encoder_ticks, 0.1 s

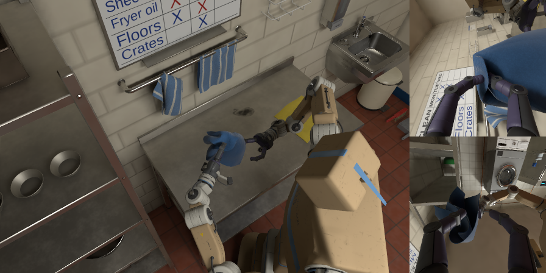R joints 159 95 135 119 46 44 -33, 297 -273 1136, 55 82 18, -83 56 0, 44, tips 0 -30 146, 0 30 146. L joints 74 1 -65 71 -30 33 55, 387 -194 1307, -23 -97 6, 14 -10 -99, 0, tips 0 22 145, 0 5 138. Torso joints 614. Camera 298 440 2299, 14 -55 -83, -98 -20 -3
3859,3128,3581,3402,2571,2543,1669,44,0,-30,146,0,30,146,2895,2064,1312,2851,1711,2418,2678,0,0,22,145,0,5,138,614

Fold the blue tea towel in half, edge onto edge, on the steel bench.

3890,3145,3593,3425,2509,2504,1644,44,0,-31,145,0,31,147,2895,2064,1312,2851,1712,2418,2678,0,0,-4,133,0,26,125,614
